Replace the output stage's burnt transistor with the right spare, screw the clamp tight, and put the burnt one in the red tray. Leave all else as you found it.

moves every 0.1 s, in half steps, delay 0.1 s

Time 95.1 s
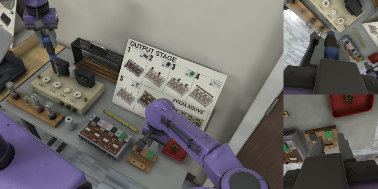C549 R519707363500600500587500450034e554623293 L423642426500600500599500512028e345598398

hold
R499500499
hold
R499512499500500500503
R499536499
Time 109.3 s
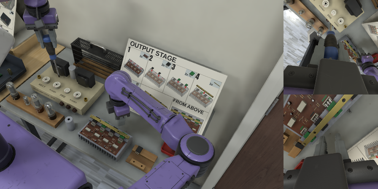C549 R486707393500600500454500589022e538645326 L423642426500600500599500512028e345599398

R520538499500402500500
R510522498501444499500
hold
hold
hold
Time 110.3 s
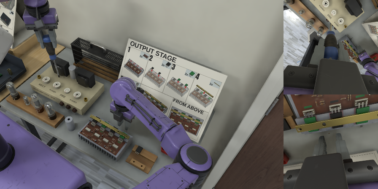C549 R489715393501600500415500553024e538654324 L423642426500600501599500512028e345599398

R497556497e493534493
R498546496
R498532496
hold
hold
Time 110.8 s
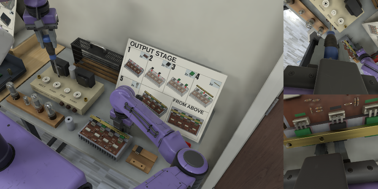C549 R488724392501600500415500553020e537659323 L423642426500600500599500512028e345599398

hold
hold
R500502497500500500493
R500502494
R498502493
R498500496500500500487
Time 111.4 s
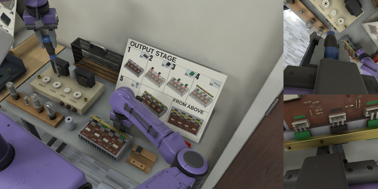C549 R488725392501600500415500553013e537660322 L423642426500600500599500512028e345599398

hold
hold
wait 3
R505500510
R512498519499502501500
R517496529500512500500
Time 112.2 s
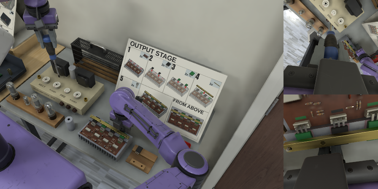C549 R488725391501600500415500553008e537660322 L423642426500600500599500512028e345599398

R518496530500526500500e492498512
R512496525500550500500e493496510
R508496521500574500500e493494510
R502496515500592500500e496488510
R502498513501602499500e496486510
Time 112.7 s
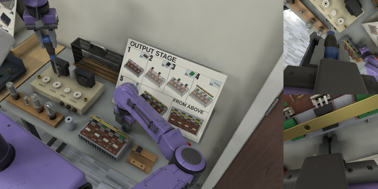C549 R491724397500600500429500570008e535659325 L423642426500600500599500512028e345599398

R500498511501604499500e496484510
R502498513500606500500e496484510
R502498513500606500500e495484512
R500498511500606500500e495484512
R500498511500606500500e495484512
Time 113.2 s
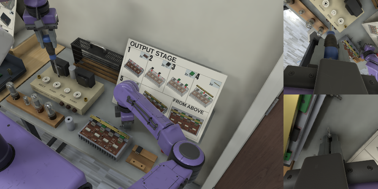C549 R492724400500600500493500600008e534656327 L423642426500600501599500512028e345599398

R500498511500602500500e495484512
R499502510500574500500e495492509
R499506507500542500500
R499508504
hold
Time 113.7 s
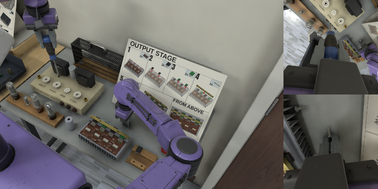C549 R493724402500600499551500586008e533653329 L423642426500600500599500512028e345599398

hold
hold
hold
R500500500500502500514
R500500500500502500510
hold
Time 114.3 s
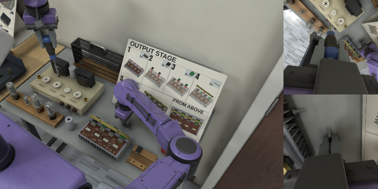C549 R493725402500600499553500585009e533654329 L423642426500600501599500512028e345599398

hold
R497498500505500507500
R494494503512498519500
R490492505520500532500
R489490506524500539500
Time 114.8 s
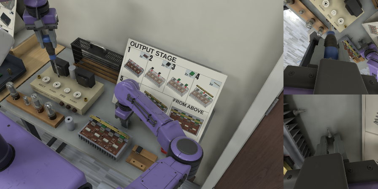C549 R492725402497600501553500585018e534654328 L423642426500600500599500512028e345599398

R488492508527500541500e534538439
R488494508527500541500e529544437
R489494509527500541500e523546437
R489494509527500541500e517544440
R490496507527500541500e513544441
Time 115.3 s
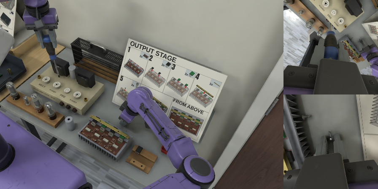C549 R489723404470594518553500585018e541661317 L423642426500600500599500512028e345599398

R489498506527500541500e508546444
R492500506523500534500
hold
hold
hold
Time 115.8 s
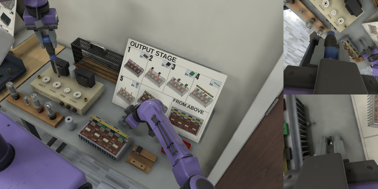C549 R487723406448579532553500585017e542669307 L423642426500600500599500512028e345599398

hold
hold
R497502500
R496502499501500501483
R494504500
hold
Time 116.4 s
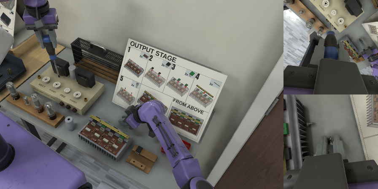C549 R487723406447578533553500585008e542669306 L423642426500600501599500512028e345599398

hold
hold
R500504500
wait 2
R500492500
R500480500497500497500
R497468500488500483500
R499462499479496467500e498448552
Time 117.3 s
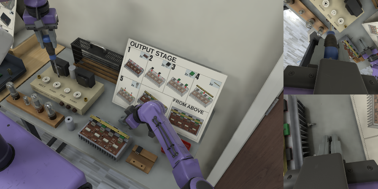C549 R487722406447578533553500585008e542669306 L423642426500600500599500512028e345599398

R497460494474476452500e485434578
R497458489474452443500e473428592
R496454483476432437500e466424593
R496448478480424436500e461424586
R498446473486420435500e462424571
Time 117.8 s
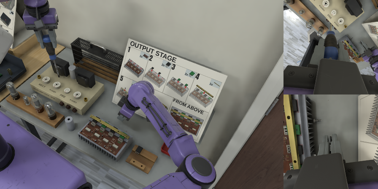C549 R486714404468594513535499594008e540657320 L423642426500600501599500512028e345599398

R500444470493420434500e465430555
R499448466500418435500
R497454465509418435500
R495464458514420437500e495456512
R497474453522420438500e504470498
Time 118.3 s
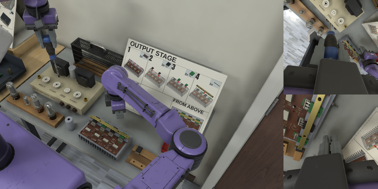C549 R485704398510599503480499598008e534643331 L423642426500600500599500512028e345598398

R496486445527420441500e518486484 Le501502499
R495492441535420445500e529498472
R493500437540420450500e537512460
R493500439542426457500e542518452
R494510454531446472500
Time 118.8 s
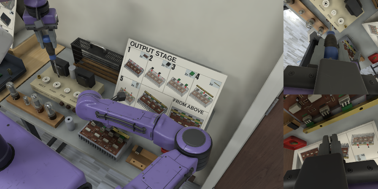C549 R484700388538585537430500572008e537640327 L423642426500600500599500512028e345599398

R496520472519470485500
R497526489
R497526497
hold
R500508500
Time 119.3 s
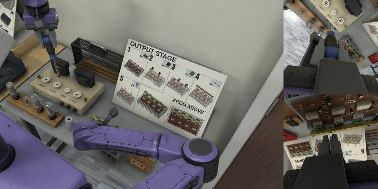C549 R483704382537573557415500553008e541644323 L423642426500600501599500512028e345599398

hold
hold
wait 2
R501502501
R501502501
R501504501
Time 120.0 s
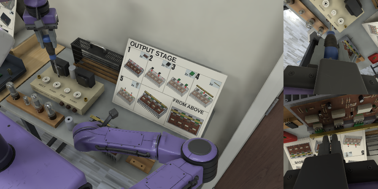C549 R483705382536573557415500553008e541644323 L423642426500600500599500512028e345599398

R501502501
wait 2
R500500500
R499502499
R499504499
R499508499
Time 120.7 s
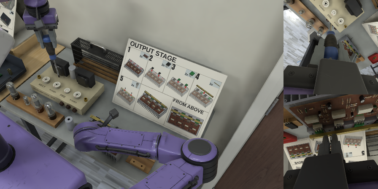C549 R483705383536573557415500553008e541645323 L423642426500600501599500512028e345599398

R500510500
R500510500e500512497
R500508500
hold
hold
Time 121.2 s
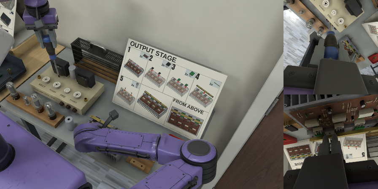C549 R483707383536573557415500553008e541646323 L423642426500600501599500512028e345599398

hold
R501500499500500500515
R501500499500500500510
hold
hold
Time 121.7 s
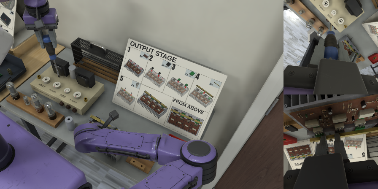C549 R483707383536573557415500553018e541646322 L423642426500600500599500512028e345599398

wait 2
R500482500
R500466500497506503505
R501458496485538513500
R500462494471576528497
R494472497462608544500e454450556
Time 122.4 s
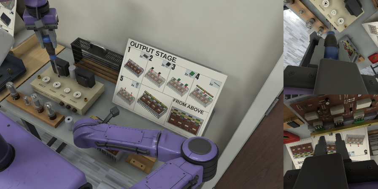C549 R484703382539577551421500561023e541644323 L423642426500600501599500512028e345599398

R485480505464622554500e459456547
R475488515470626562500e473472529
R471492522483626566500e489492512
R469494531496626570500e507508493
R470494538505626565500e519518479
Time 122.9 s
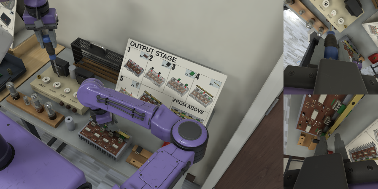C549 R481700384526597503492499600020e534636331 L423642426500600500599500512028e345599398

R473494544512628546500e511506488 Le500498500
R478494545509628525500e496488504
R482496543505628510500e480474519
R485494543503626503500e471462525
R485498543501626501500e468464525 Le500500500
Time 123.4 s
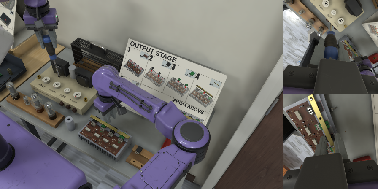C549 R477699392501600499573500569020e534636331 L423642426500600501599500512028e345599398

R486500542501626501500e467466527
R489508539501628501500e466468525
R487516534500628500500e464472524
R487528532500628500500e464480524
R487532529500620500500e466486523
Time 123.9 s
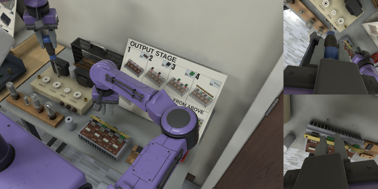C549 R474701399500600499599500487020e528629336 L423642426500600501599500512028e345599398

R492528520501588499500e475492515
hold
hold
hold
hold
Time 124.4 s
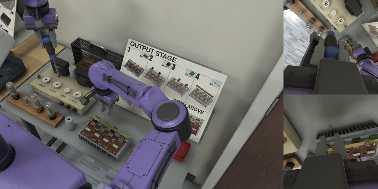C549 R473705401500600500582500443020e523627339 L423642426500600500599500512028e345599398

hold
R500534500500500500503
R501566501500498500500
R501596501500496500495e493558510
R501600501
R499582499
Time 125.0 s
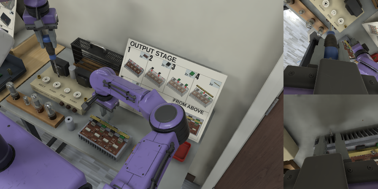C549 R473715402500600499583500444023e522631340 L423642426500600501599500512028e345599398

R497558497501498501505
R496532496
R497516497
hold
R500504497500500500482
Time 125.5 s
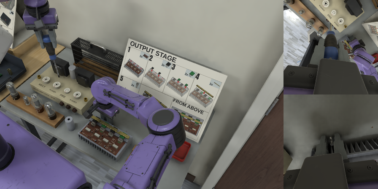C549 R472725401500600500584500445018e521638341 L423642426500600500599500512028e345599398

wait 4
R500500500
hold
hold
R509496511500490500500
R516492521500476500500
R519490523500450500500e501518499
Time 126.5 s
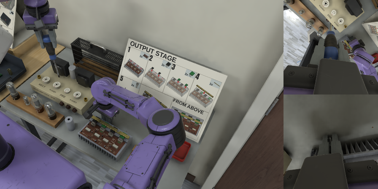C549 R473725401500600500584500446008e521638341 L423642426500600501599500512028e345599398

R518492519500426500500e504524496
R516496515500406500500e505528494
R515498511500398500500e504526496
R515500511500394500500e503524497
R515500511501392499500e504524496
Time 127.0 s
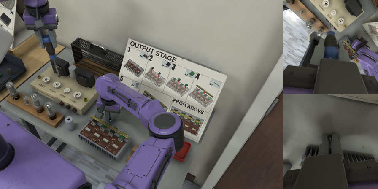C549 R476723406500600499600500492008e521642340 L423642426500600501599500512028e345599398

R515500511501390499500e501522496
R513498509500390500500e501522496
R513500509500392500500e501520496
R513502509500398500500e500520497
R512504508500426500500e500516497
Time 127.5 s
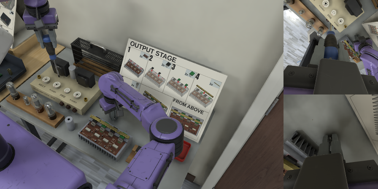C549 R479723409500600499578500562008e522647340 L423642426500600500599500512028e345599398

R509508505500458500500
R504508501
R500506500
hold
hold
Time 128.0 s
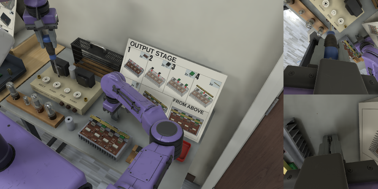C549 R480725410500600499554500584008e522649339 L423642426500600501599500512028e345599398

hold
R500500500500498500515
R500500500500498500510
hold
hold
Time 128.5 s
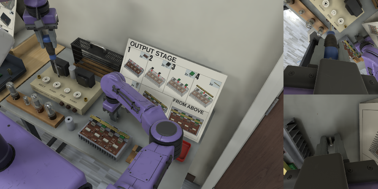C549 R480725410500600499553500585018e521649339 L423642426500600501599500512028e345599398

R501500499503500503500
R500496500509500514500
R500492500517500526500
R500490500523500534500
R500492500524500539500e561534440
R500494500526500540500e557542435
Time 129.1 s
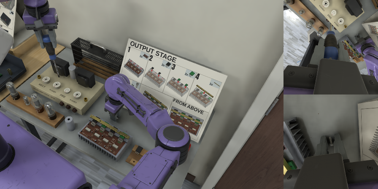C549 R480724411490599506553500585018e527651335 L423642426500600500599500512028e345599398

R500494500527500541500e551546433
R500494500527500541500e544546432
R500496500527500541500e538548432
R501498499527500541500e530550432
R503500500526502540500e523550437
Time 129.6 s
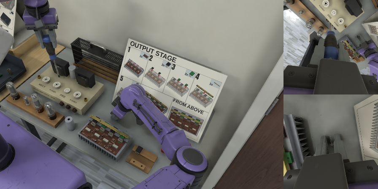C549 R479723411463590523553500585018e537659322 L423642426500600500599500512028e345599398

R503500500520502529500e512538454
hold
hold
hold
hold
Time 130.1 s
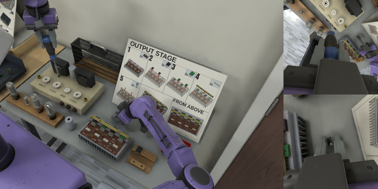C549 R479723411448578534554499584018e540666314 L423642426500600501599500512028e345599398

hold
R497502500
R497504500500500500482
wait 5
R497492500
R497480500497500497500
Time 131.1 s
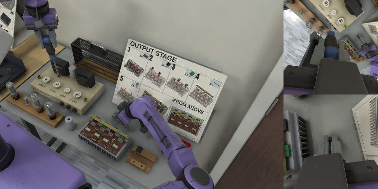C549 R479723411447578534554499584008e540666314 L423642426500600501599500512028e345599398

R497470500488500483500
R497464500479494467500
R496460496474474452500e472428578
R494458492474452443500e454426588
R489454485476432440500e443426589
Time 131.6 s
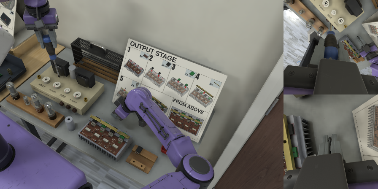C549 R479718411457587525550500586008e539658321 L423642426500600501599500512028e345599398

R488448481479424437500e437424583
R485444478486420435500e438424573
R486444476493420434500e442426560
R483448474500420435500e448434545
R482454472506420435500e457440534
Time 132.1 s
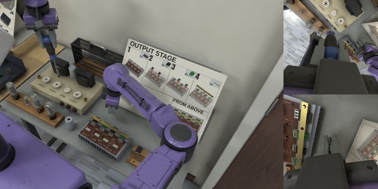C549 R476708407492600501503499600008e528644336 L423642426500600500599500512028e345599398

R478462468514418437500e468450522
R475474466522418438500e474460517
R469482463529420442500e488470508
R466492460535420445500e490478505
R463498458540422450500e500488500
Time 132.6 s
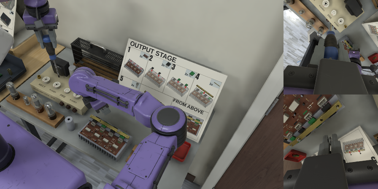C549 R471701401531593519449500586008e522634341 L423642426500600500599500512028e345599398

R460504458542424457500e501496499
R469512469533444470500e500506500
R482522481
R493526493
R499524499
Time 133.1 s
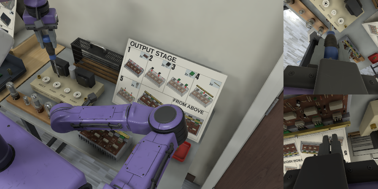C549 R464701394537574556416501554008e521633341 L423642426500600501599500512028e345599398

R499516499
hold
hold
hold
R500500500
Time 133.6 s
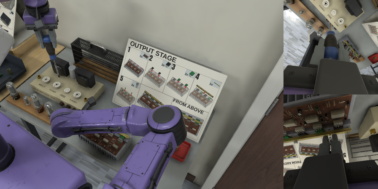C549 R464705394537573557416501553008e521634341 L423642426500600501599500512028e345599398

hold
R501500501503500506500
R501502501508500512500
R503502503511500515500
hold
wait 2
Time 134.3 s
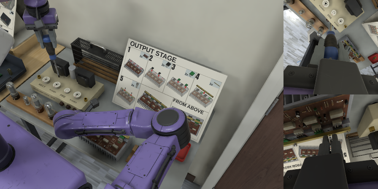C549 R464705394532573560416493553008e524635339 L423642426500600500599500512028e345599398

hold
R499502499
hold
R499506499e503510500
R500506500
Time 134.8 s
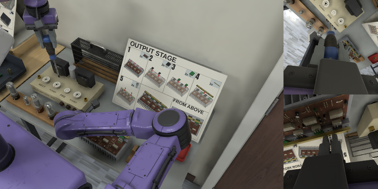C549 R464705394532573561416492553008e524635339 L423642426500600500599500512028e345599398

R500510500
R501510499
hold
hold
hold
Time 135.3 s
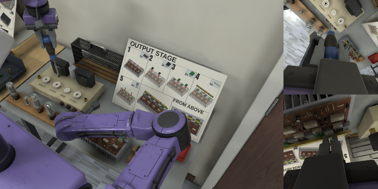C549 R464707394532573561416492553008e524637339 L423642426500600500599500512028e345599398

hold
R500500500500500500514
R500500500500500500512
hold
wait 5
R500464500
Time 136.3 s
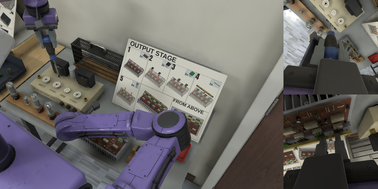C549 R464707394532573561416492553020e524637339 L423642426500600501599500512028e345599398

R506432497500504503526e515464489
R525416488498516509500e527454479
R550428473495532517500e544456464
R583450454491550527500e561460445
R607466441487564534500e576466426 L507502495
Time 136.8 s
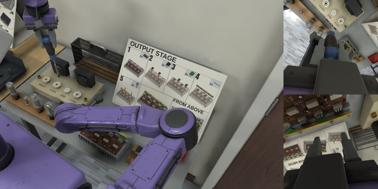C549 R469695392533576556422489561046e527631336 L423642426500600500599500512028e345599398

R620476431486574539500e584472409 L537510472500494500500
R624482427486580542500e584478398 L573524445500490500500
R624482427485582543500e582484385 L599534422500486500500
R624482427485582543500e573488377 L611540412500484500500
R623482429485580543500e564492369 L614542409500484500500
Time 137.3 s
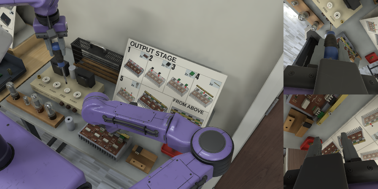C549 R493690379533589532466480592046e544626319 L434646418499600501598501518028e351595399

R622482427483580542500e554496365 L610544411500484500500
R619480427483580542500e543500362 L603544418500484497500
R617478429485582543500e531504366 L593546425500484497500
R616478430485582543500e520508372 L581546436500484497500
R608478436486578542500e511510385 L571548443499484499500
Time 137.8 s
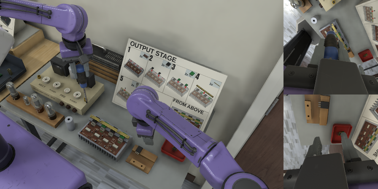C549 R517687365515599508525488596046e555625292 L454655402499600501596501529028e370587399

R577486454488556530500 L562548451499484499500
R543492474 L555548455499484499500
L537534469
hold
L507506495
